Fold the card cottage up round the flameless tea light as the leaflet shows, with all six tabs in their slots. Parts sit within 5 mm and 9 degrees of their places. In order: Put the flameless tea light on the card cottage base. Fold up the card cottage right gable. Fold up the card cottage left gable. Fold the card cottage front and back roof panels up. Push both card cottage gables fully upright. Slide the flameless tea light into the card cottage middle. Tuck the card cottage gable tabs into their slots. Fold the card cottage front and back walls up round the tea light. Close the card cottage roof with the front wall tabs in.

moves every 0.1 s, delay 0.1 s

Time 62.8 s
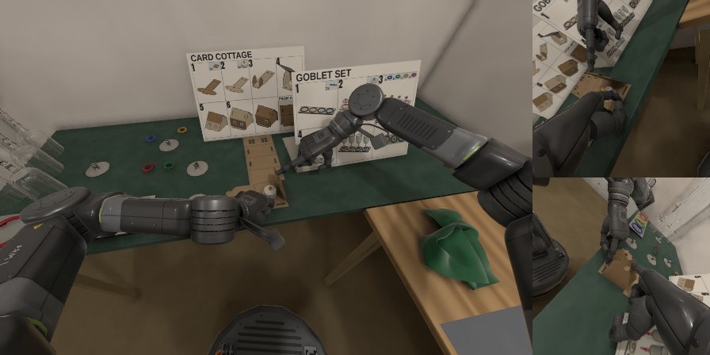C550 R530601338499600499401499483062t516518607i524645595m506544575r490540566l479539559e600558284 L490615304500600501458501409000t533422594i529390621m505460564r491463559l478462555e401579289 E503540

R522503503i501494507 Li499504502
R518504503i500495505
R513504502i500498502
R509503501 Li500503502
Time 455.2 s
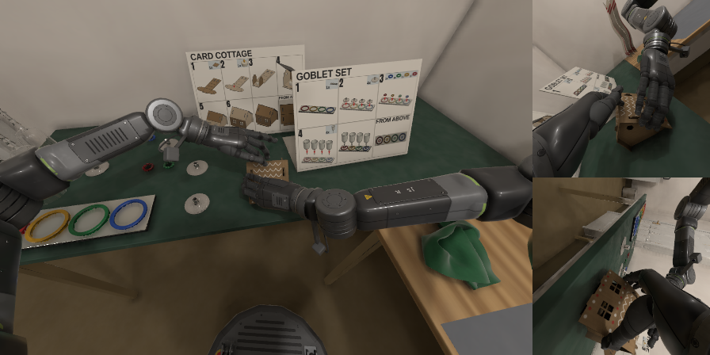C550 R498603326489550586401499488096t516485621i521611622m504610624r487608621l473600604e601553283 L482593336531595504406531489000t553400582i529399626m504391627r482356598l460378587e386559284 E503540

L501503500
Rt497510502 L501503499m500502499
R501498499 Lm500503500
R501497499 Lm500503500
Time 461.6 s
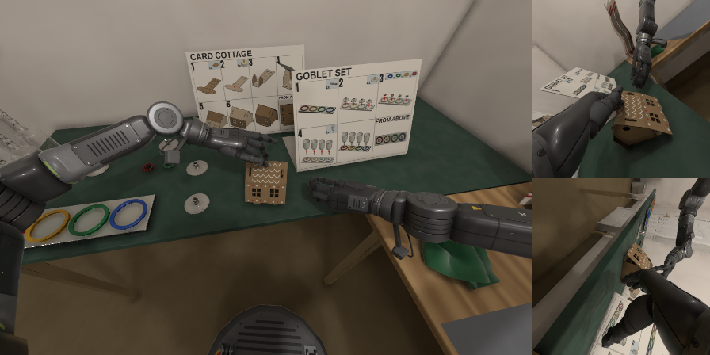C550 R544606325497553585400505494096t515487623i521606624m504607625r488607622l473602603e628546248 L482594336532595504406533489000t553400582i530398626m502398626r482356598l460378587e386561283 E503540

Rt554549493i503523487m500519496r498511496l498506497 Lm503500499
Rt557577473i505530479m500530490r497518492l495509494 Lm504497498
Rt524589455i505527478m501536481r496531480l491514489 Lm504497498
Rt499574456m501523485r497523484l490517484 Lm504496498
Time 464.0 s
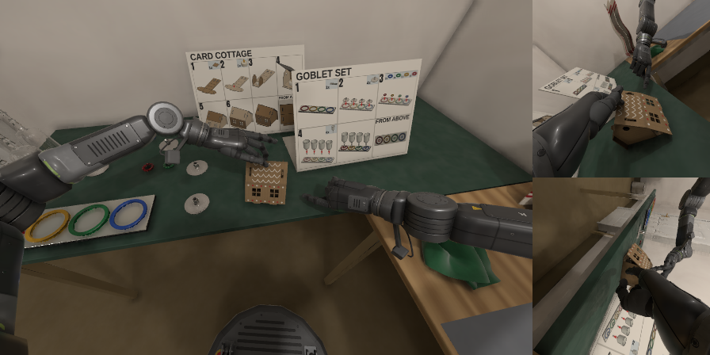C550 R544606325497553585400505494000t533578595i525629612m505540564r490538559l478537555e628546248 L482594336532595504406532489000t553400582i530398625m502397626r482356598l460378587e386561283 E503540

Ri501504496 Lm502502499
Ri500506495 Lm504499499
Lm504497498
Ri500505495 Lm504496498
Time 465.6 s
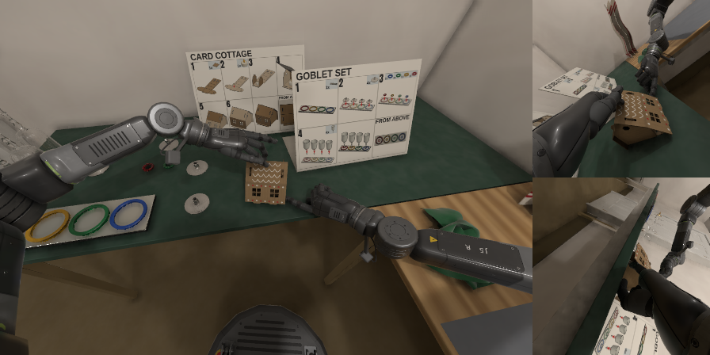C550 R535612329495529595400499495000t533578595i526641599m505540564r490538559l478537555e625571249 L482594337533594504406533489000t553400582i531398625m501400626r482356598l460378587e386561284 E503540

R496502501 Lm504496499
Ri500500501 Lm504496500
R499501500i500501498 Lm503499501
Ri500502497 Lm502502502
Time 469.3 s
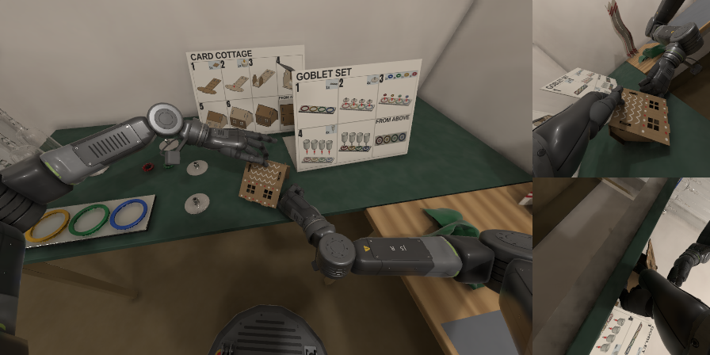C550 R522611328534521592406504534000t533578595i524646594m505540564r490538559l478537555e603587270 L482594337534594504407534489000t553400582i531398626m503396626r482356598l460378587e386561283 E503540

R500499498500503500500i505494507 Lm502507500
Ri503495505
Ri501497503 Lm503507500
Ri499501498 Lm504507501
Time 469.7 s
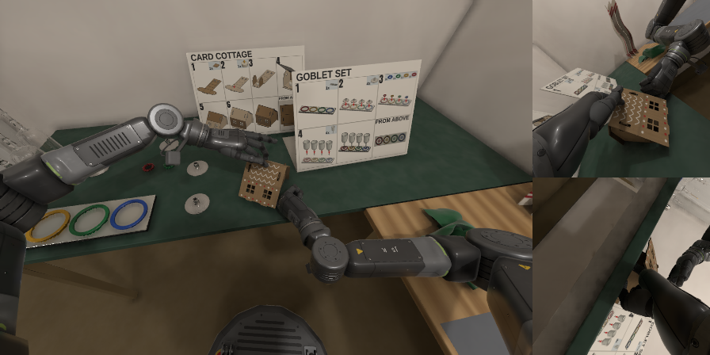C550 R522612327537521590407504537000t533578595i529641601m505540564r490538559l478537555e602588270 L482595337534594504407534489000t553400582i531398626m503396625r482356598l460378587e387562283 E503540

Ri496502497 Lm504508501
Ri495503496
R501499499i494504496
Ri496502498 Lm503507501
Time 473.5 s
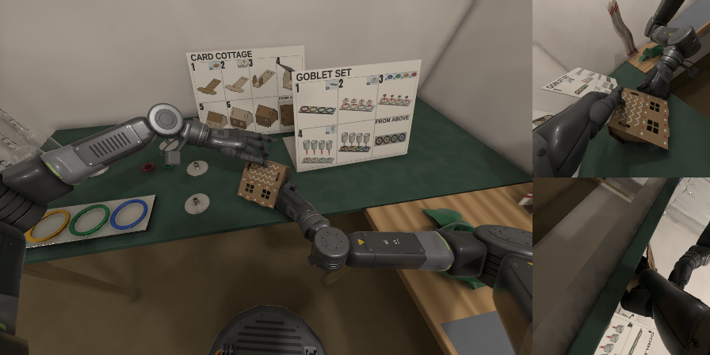C550 R518612332528521594404504528000t533579595i524645594m505540563r490538559l478537555e604586271 L482595337534594505407534489000t553400582i532399625m504396625r482356598l460378587e386562283 E503540

R499499499
R499499499500502500500t500500499i500500499
hold
hold
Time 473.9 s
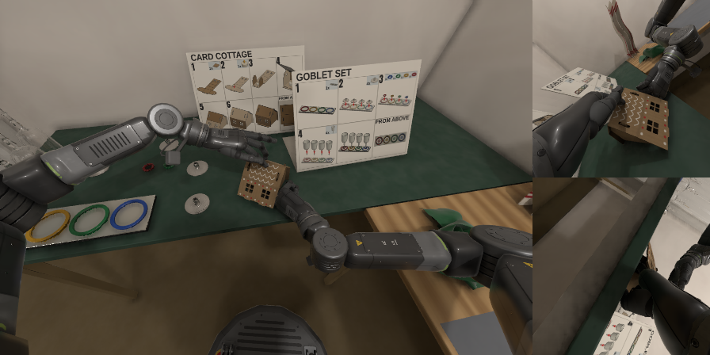C550 R518612331530521593405504530000t533579595i524644594m505540563r490538559l478537555e603587271 L482595337534594505407534489000t553400582i532399626m504396625r482356598l460378587e386562283 E503540

Ri503498503
Ri505498504
Rt500500501 Li499499500
hold
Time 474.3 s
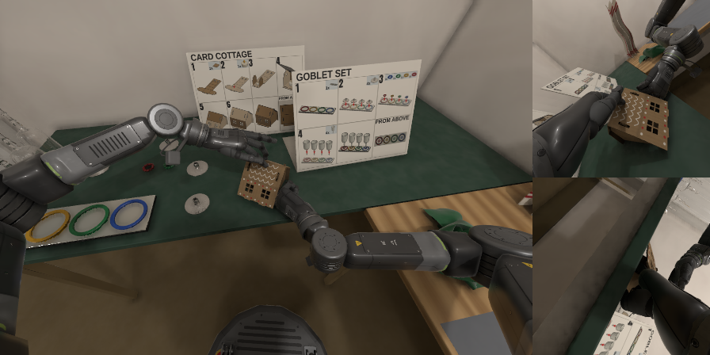C550 R518612331530521593405503530000t533579594i528643597m505540563r490538559l478537555e603587271 L482595337534594505407534489000t553400582i532399626m504396625r482356598l460378587e386562283 E503540

Ri502499501
Ri503499501
Lm502505501
Rt500499501i503499501
Ri503499501
hold
Lm502506501
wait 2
Ri496498503m500500501
Ri495498503
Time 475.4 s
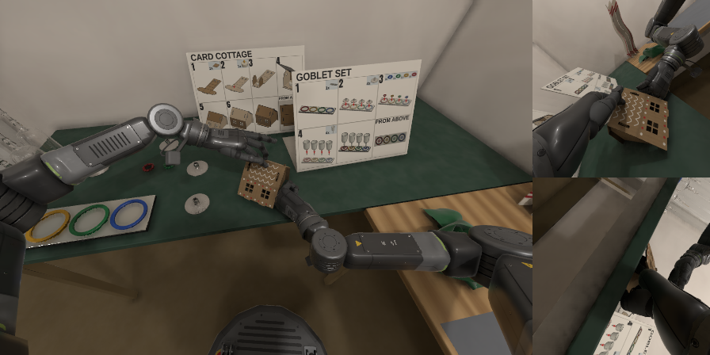C550 R518612331530521593405503530000t533578596i530642598m505540563r490538559l478537555e603587271 L482595337534594505407534488000t553400582i532399626m504396625r482356598l460378587e386562283 E503540

Ri496498502
Ri498499501
hold
Ri498499501 Li499499500
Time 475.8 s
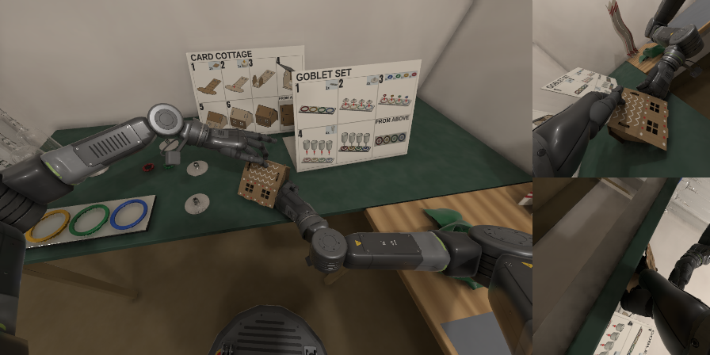C550 R518612331530521593405503530000t533578596i525640601m505540564r490538559l478537555e603587271 L482595337534594505407534489000t553400582i532399626m504396625r482356598l460378587e386562283 E503540

hold
Ri498499502
Ri498499501 Li499498500
hold
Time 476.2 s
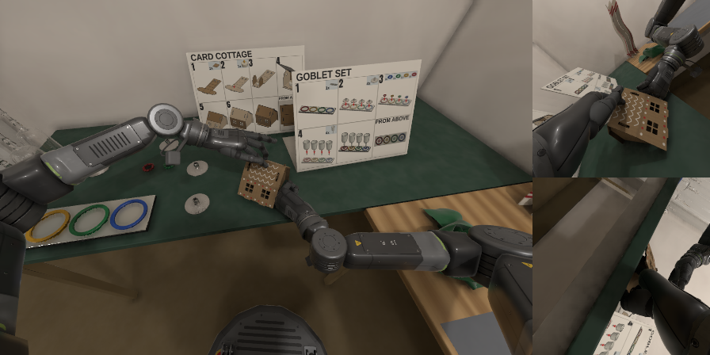C550 R518612331530521593405503530000t533578596i523641601m505540564r490538559l478537555e603587271 L482595337534594505407534489000t553400582i533399626m504396625r482356598l460378587e386562283 E503540

R501499500i499497503
Ri500499501
Li498500500
R502499499
R503499495
R504499490
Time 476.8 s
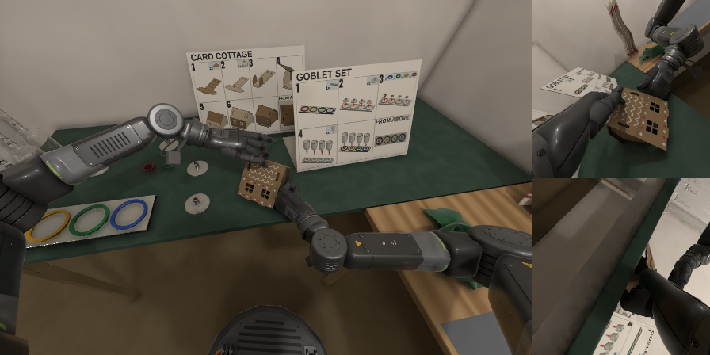C550 R518612331530521593405503530000t533578596i523639602m505540564r490538559l478537555e603587271 L482595337534594505407534489000t553400582i533398625m504396625r482356598l460378587e387562283 E503540

R506499484500500500500e506499496 Lm502506500
R508498481500499500500i499500500
R510497481500498500500 Li498501501m502505501
R512497482499498500500i499501499
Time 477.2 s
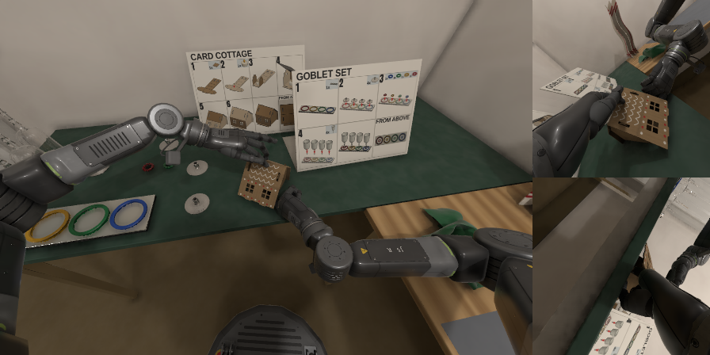C550 R521611325530521593405503530000t533578596i523637605m505540564r490538559l478537555e606586268 L482595337534594504407534489000t553400582i533397625m504395625r482356598l460378587e386562283 E503540

R513497483498498501500i499500500
R513497485496499501500 Lm502506501
R511497487495499501500
R510497489494500501500
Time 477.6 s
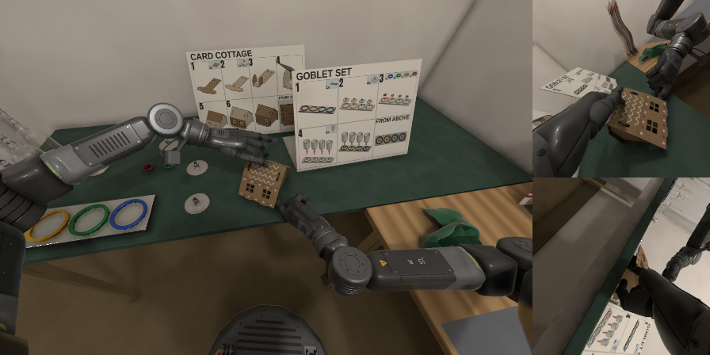C550 R525611319527524593404503527000t533578596i522637604m505540564r490538559l478537555e611584264 L482594337533594505407534489000t553400582i533398625m504395625r482356598l460378587e386561283 E503540

R509497490494500502500
R509497491494501502500
R507497492494501502500
R506496494495500502500
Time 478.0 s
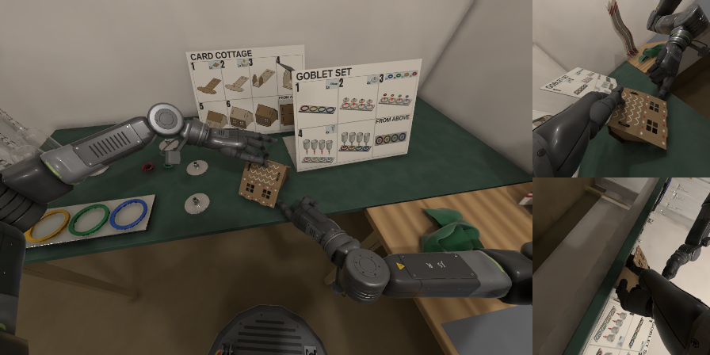C550 R528610315527532591404504527000t533578596i521637604m505540564r490538559l478537555e615581261 L482594337533594505407534489000t553400582i533398625m504395625r482356598l460378587e386561283 E503540

R504497497496500501500 Lm502505501
R503498498
R501499499499500500500
R500499499
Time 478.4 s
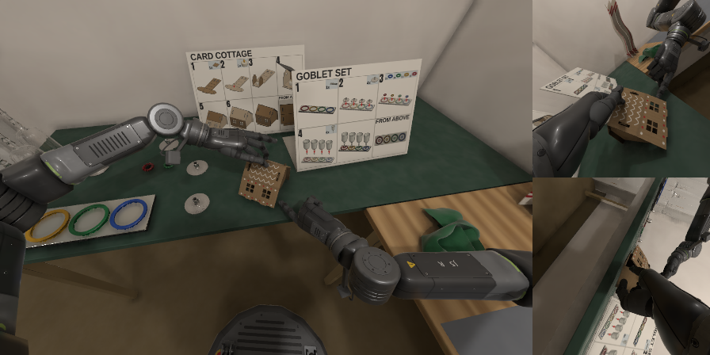C550 R530609314526537589404504527000t533578596i521637604m505540564r490538559l478537555e617579259 L482595337533594505407534489000t553400582i533398625m504395625r482356598l460378587e386561283 E503540

hold
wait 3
Rt503502500i501501499m500499505r500500501
Rt514508497i503503497m500504534r500497516l500499504
Rt520516490i504505495m499545561r497520552l497505532 Li498501500
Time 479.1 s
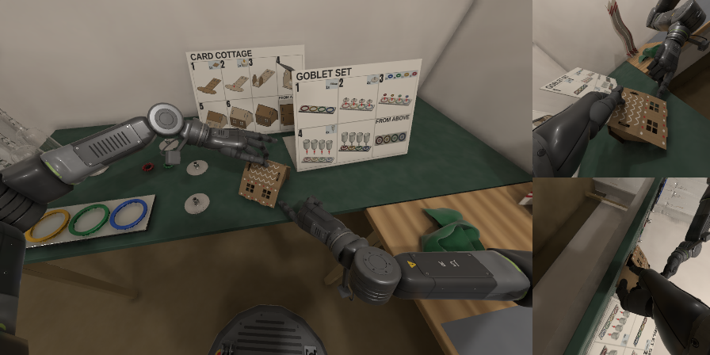C550 R530609314526538589404504527000t534578596i522637604m505540565r490538559l478537555e617579259 L482594337533594505407534489000t553400582i533398625m504395625r482356598l460378587e386561283 E503540

Rt518521482i504504496m499604538r493574557l488541549
Rt511519478i502500499m499608502r492606521l485581529
Rt506510486i501500499r495586487l485579499 Li498502501
Rt501504495i501502497m500513491r500531486l491538489
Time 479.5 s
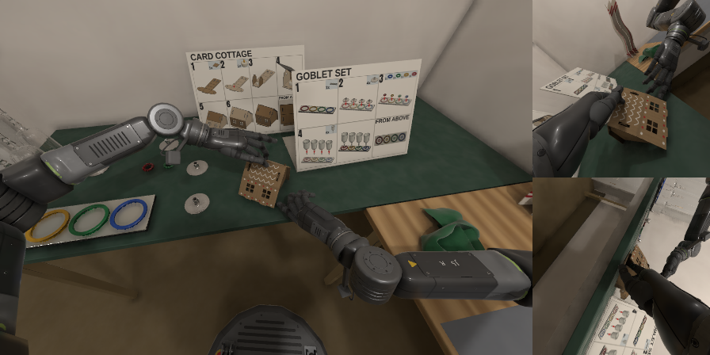C550 R530609314526538589404503527025t556602576i526640601m504642612r483622615l466594604e617579259 L482595337533594505407534489000t553400582i533397625m504395625r482356598l460378587e386562284 E503540

Rt500498502i497494506m500497503r501504497l499508494
Rt500484511i491461526m499454518r501480512l500493505
Rt491470514i491427529m500411499r503431510l504463512
Rt476459508i495419515m502410467r506408476l512430493
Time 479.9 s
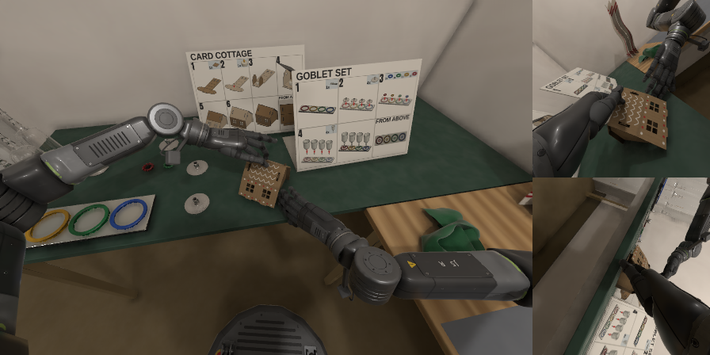C550 R530609314526538589404504527020t559599579i522631610m504635617r484633608l462614593e617579259 L482594337533594505407534489000t553400582i533398625m504395625r482356598l460378587e386561283 E503540

Rt464457494i500446501m503446449r506429451l514434466
Rt467456491i501473496m502483465r503472454l504463457
Rt466450485i500489498l505492473
Rt468450482i499491498m500499496r500500493l504500491
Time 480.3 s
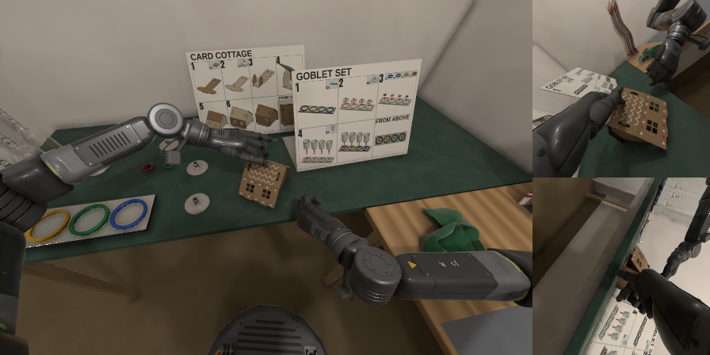C550 R530609314526538589404504527000t551586591i516559627m506545578r490540573l474538569e617579259 L482594337533594505407534489000t553400582i533398625m504395625r482356598l460378587e386561284 E503540

R501499500t467449480i499491498l502500497
R500494501m500500499
R502488509502503499500
R496491509499503500500t480469480i498497499e492496514 Lm502504500
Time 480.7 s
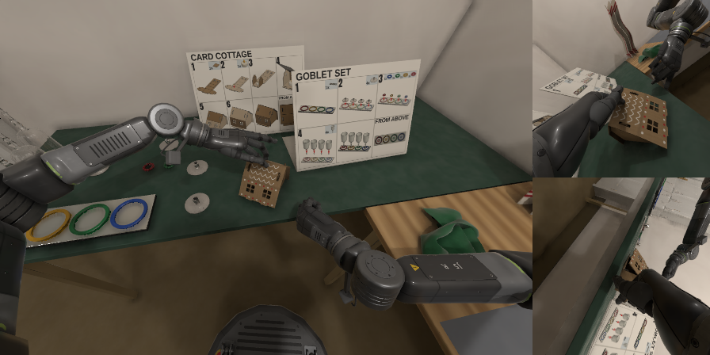C550 R530609313525539589403504526000t542572598i516552626m506543574r490540566l478539560e617578260 L482594337533594505406533489000t553400582i532398625m504396625r482356598l460378587e386562284 E503540

R492493501496504501500t497496496
R490495497494504502500i499499499 Li497502501
R488496496494505502500t502501499
R488497496494504502500t500501499i499500500 Lm502504501
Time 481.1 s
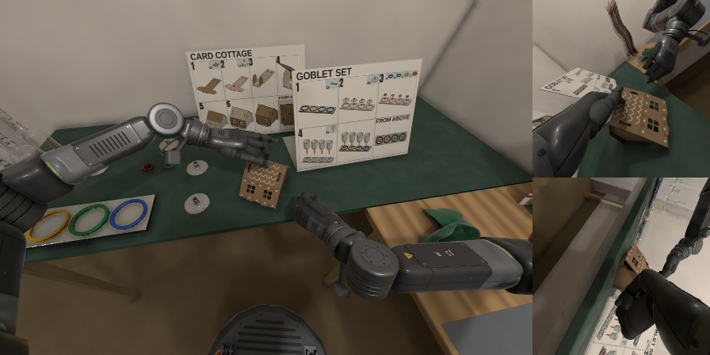C550 R527606314529543586405504530000t522542581i517549625m506543574r490540566l478539559e614577265 L482595337533594504406534489000t553400582i533397625m505395625r482356598l460378587e386561283 E503540

R488497497495504501500t499501499i500498500
R491498498496503501500
R493498498497502501500i500499500 Li497503501
R496499498
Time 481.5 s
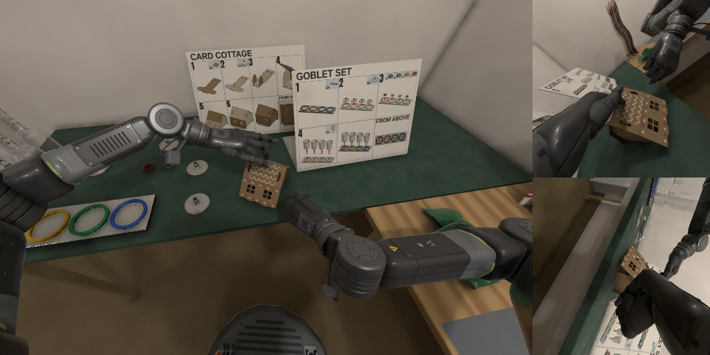C550 R523606313532549581406504534000t522543581i517547624m506543574r490540566l478539559e607579271 L482595337533594504406534489000t553400582i533398625m505395625r482356598l460378587e387561284 E503540

Rt499501500 Lm502504500
hold
hold
R492498498500498500500
R483498495500496500500 Li498504501
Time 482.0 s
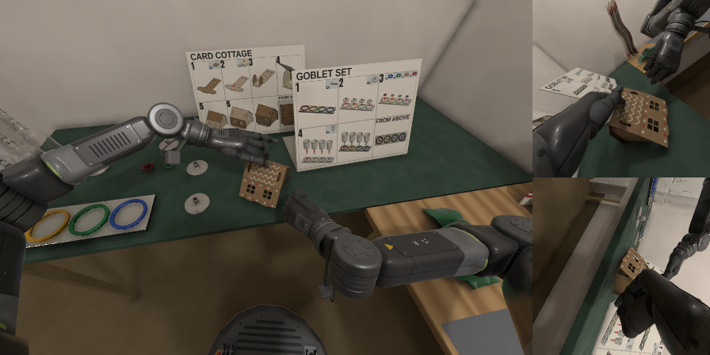C550 R522606313532551580406504535000t521544580i517547624m506543574r490540566l478539559e605580273 L482594337533594504406534489000t553400582i533397625m505396624r482356598l460378587e387561283 E503540

R473498493500493500500
R467500493500492500500e475505517
R464499493500492500500e471505519 Lm502503500
R463498493500493500500e467505520
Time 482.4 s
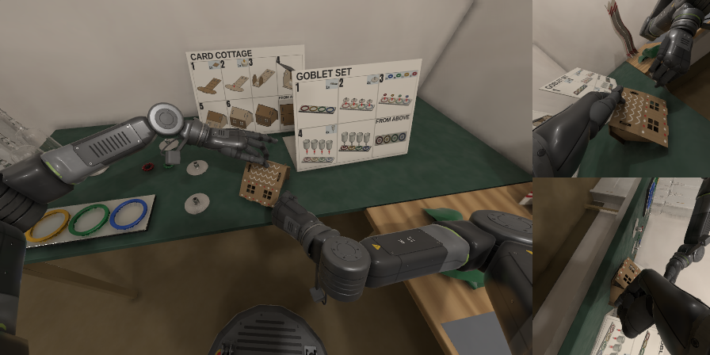C550 R513605311526551582404504528000t521544580i517547624m506543574r490540566l478539559e599582277 L482594337533594504406534489000t553400582i534397625m506396624r482356598l460378587e387561283 E503540

R463497496e464507519
R464497500e461506517
R463497506e460505516 Li497505502
R464498509e462503514
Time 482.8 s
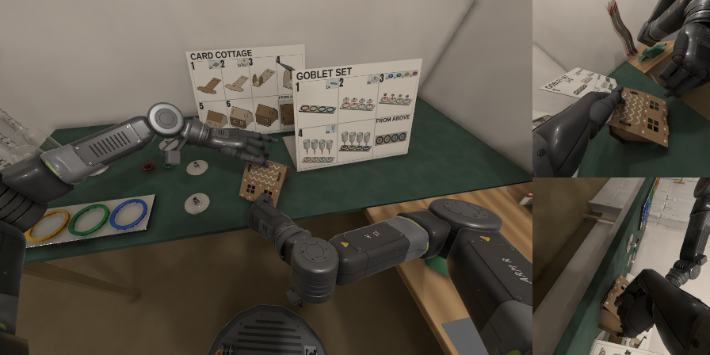C551 R498605310521551584403505522000t521544580i517547624m506543574r490540566l478539559e585584284 L482594337533594504406534489000t553400582i534397625m506395624r482356598l460378587e387561283 E503540

R466498512e466501512
R469498513e471499509
R476498512
R483497509
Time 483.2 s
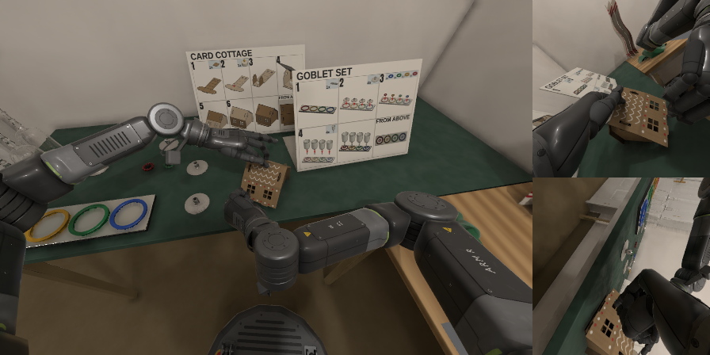C551 R485605314522551583403505522000t521544580i517547624m506543574r490540566l478539559e572585289 L483595337533594504406534489000t553400582i534398625m506395624r482356598l460378587e387561283 E503540

hold
R498498501
hold
L500502499
hold
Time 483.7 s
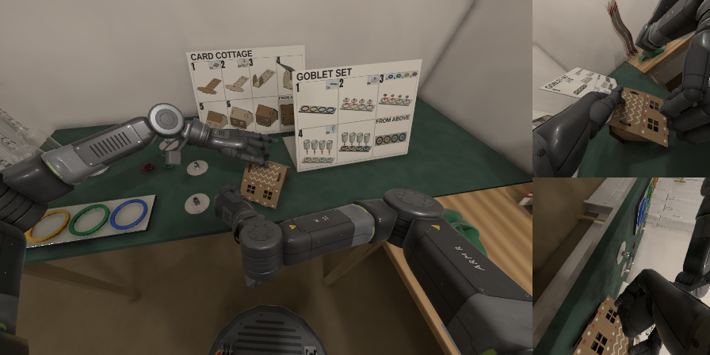C550 R480604317521551584403505522000t521544580i517547624m506543574r490540566l478539559e568585290 L483595337533594504406534489000t553400582i534398625m506395624r482356598l460378587e387561283 E503540

L499497499
L498489499
L492485499500500503500i498504501
L483486497500501504500i500498499m501503500
L471492496500501506500i501496499
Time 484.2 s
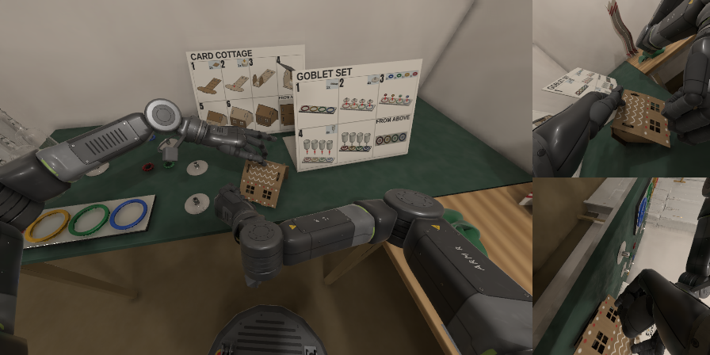C551 R480604317521551583403505522000t521544580i517547624m506543574r490540566l478539559e568584290 L481592337532595504406532489000t553400582i531402627m507398624r482356598l460378587e386560283 E503540

L462495495499501506500
L459498495499501506500e484492484
L460501495499501506500
L464507496500502507500
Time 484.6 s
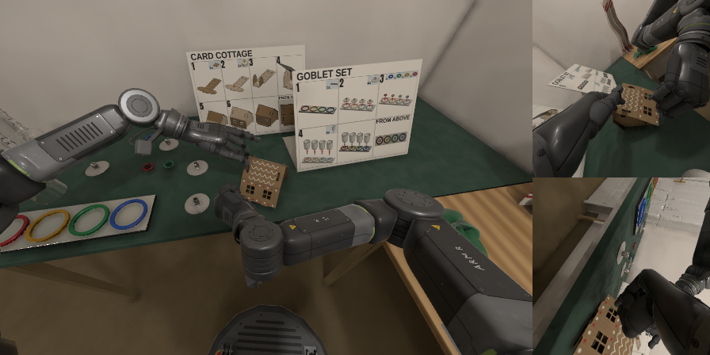C550 R480604317521551584403504522000t521544580i517547624m506543574r490540566l478539559e568584290 L467590335525597503404525490000t553400582i532398625m508400624r482356598l460378587e381557278 E503540

L466514495499501508500
L469520496499501508500
L472523496499501507500
L478521497499501505500
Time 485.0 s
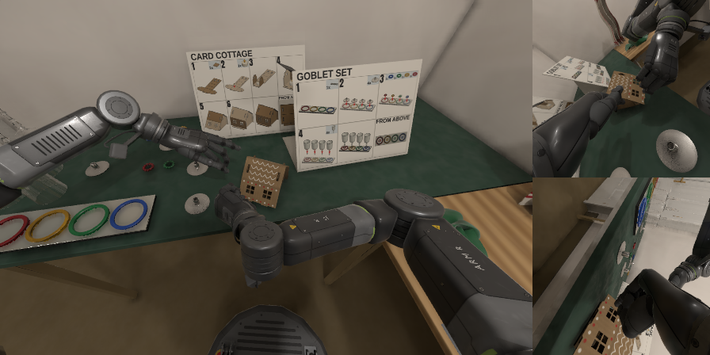C550 R480604317521551584403504522000t521544580i517547624m506543574r490540566l478539559e568584290 L453595334516599502402516491000t553400582i532398625m508400624r482356598l460378587e376557272 E503540

L484516498500500504500
L490509500500500503500
hold
L500501499
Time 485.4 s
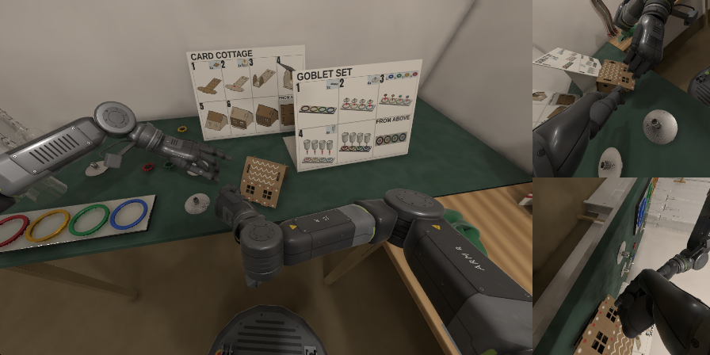C550 R480604317521551584403504522000t521544580i517547624m506543574r490540566l478539559e568584290 L445602333510600501401510492000t553400582i532398625m508400624r482356598l460378587e375558270 E503540

hold
hold
Li496493498m498499501
Li496496499m497492499
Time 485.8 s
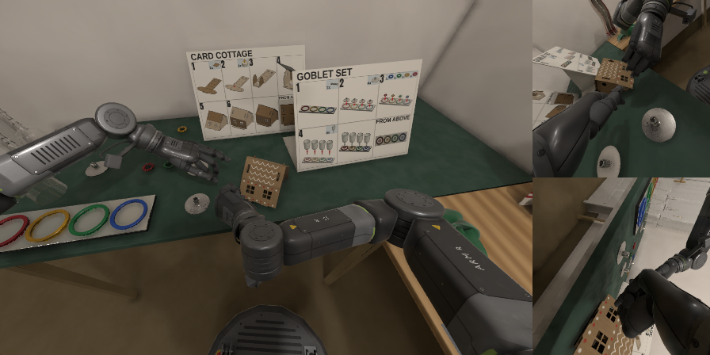C550 R480604317521551584403505522000t521544580i517547624m506543574r490540566l478539559e568584290 L445603333510600501401510492000t553400582i531397625m507400624r482356598l460378587e375558270 E503540

Li496496499m497492499
Li496496498m499492499
Li496496498m499492498
Li496496498m500492498
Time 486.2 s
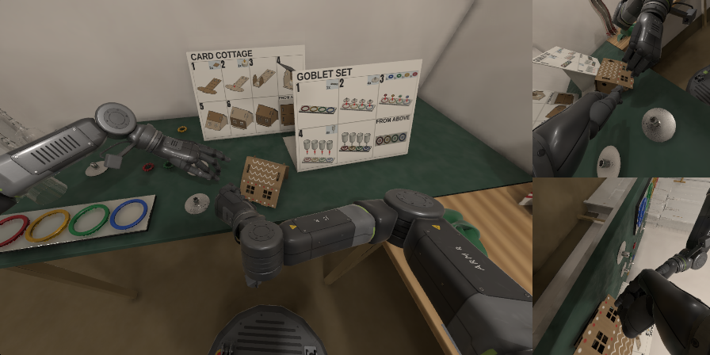C550 R480604317521551584403505522000t521544580i517547624m506543574r490540566l478539559e568585290 L445603333510600501401510492000t553400582i525394624m505390623r482356598l460378587e375558270 E503540

Lm500492498
Li499496499m500492497
Lm500492497
Li501497499m500492497
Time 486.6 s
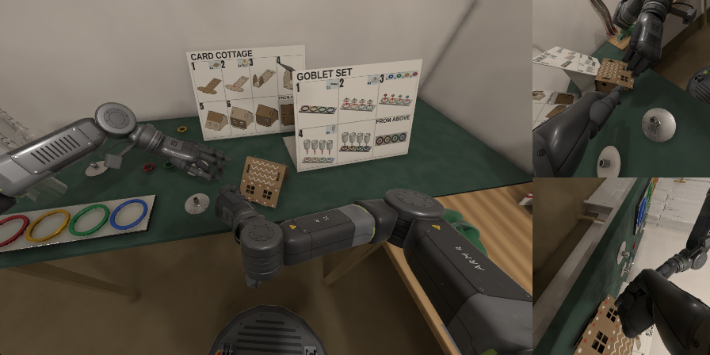C550 R480604317521551584403504522000t521544580i517547624m506543574r490540566l478539559e568585290 L445603333510600501401510492000t553400582i523392623m505380620r482356598l460378587e375558270 E503540

Lt500499499i501497498m500492496
Lt501499498i501497498m500492496
Li500497498m500493497
L501502499i500496498
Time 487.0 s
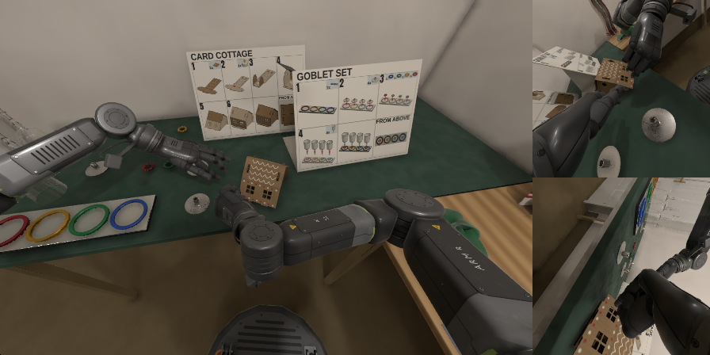C550 R480604317521551584403504522000t521544580i517547624m506543574r490540566l478539559e568585290 L445603333510600501401510492003t553399581i524391623m505370616r482356598l460378587e375558270 E503540

L501508498t500499499m500497499
L501514498t500499499m500497499e500501500
L501517497m500497499
L502517497t500500501m500497499
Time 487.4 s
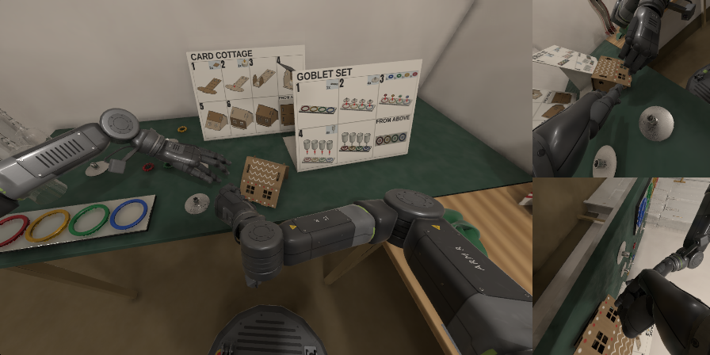C550 R480604317521551583403505522000t521544580i517547624m506543574r490540566l478539559e568585290 L445608333510600501401510492005t554398579i523391623m504365614r482356598l460378587e375559270 E503540

L502518496m500497499
L502514496m500497499
Lt499500501m500497498
Lm500497498
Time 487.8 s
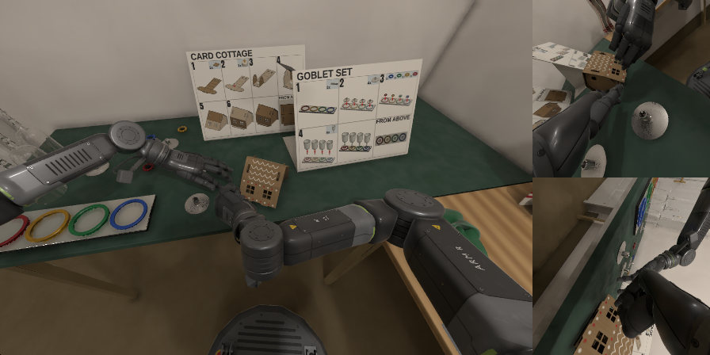C551 R480604317521551583403505522000t521544580i517547624m506543574r490540566l478539559e568584290 L446613332510600501401510492008t554399580i523391623m504361613r482356598l460378587e375561269 E503540

Lm500497498
Lt500500501m500498499
L501498498m500498499
L503496492
L504493485m500498499
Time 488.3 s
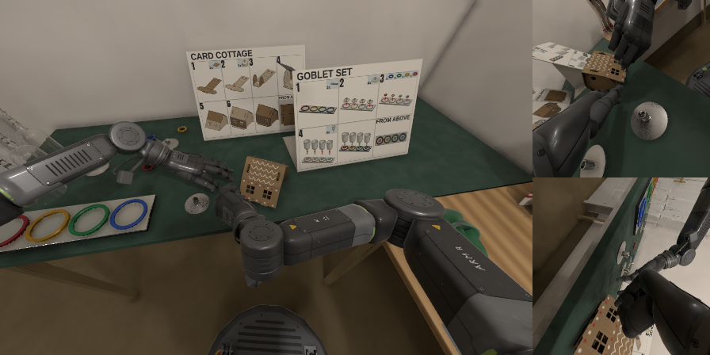C551 R480604317521551584403504522000t521544580i517547624m506543574r490540566l478539559e568584290 L446613332510600501401510492010t553399581i523391623m504357610r482356598l460378587e375561269 E503540

L505492484
L508493490t500500499m500498499
L521495504m500498499
L534497517t501499499
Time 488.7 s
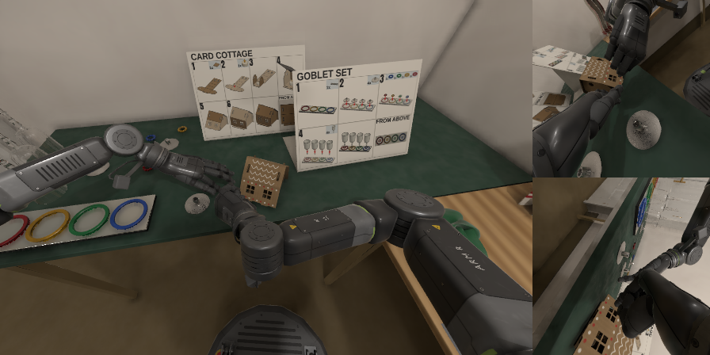C550 R480604317521551584403504522000t521544580i517547624m506543574r490540566l478539559e568584290 L448611327509600501401510492011t553399581i523390623m504355609r482356598l460378587e373560267 E503540

L543498525t501499498m500498499
L542498524t501499499m500498498e529501534
L528498516t500500501m500498498
L512498506t500500501m500498498
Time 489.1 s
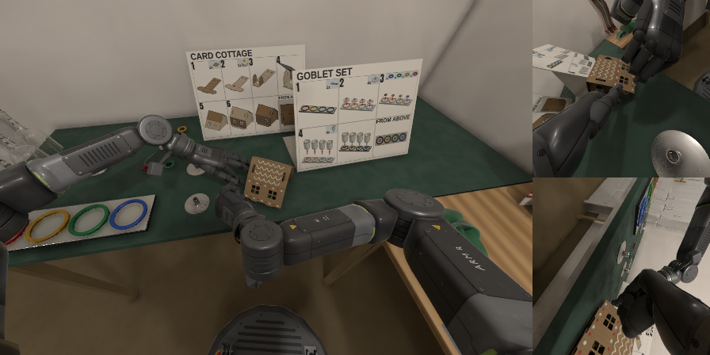C551 R480604317521551583403505522000t521544580i517547624m506543574r490540566l478539559e568584290 L463611336509600500401509492012t554398579i523390623m504353607r482356598l460378587e382561278 E503540

Lt499501501m500499499
Lt499501501
Lt499500501m500499500
R502500499 L496498501t499498498
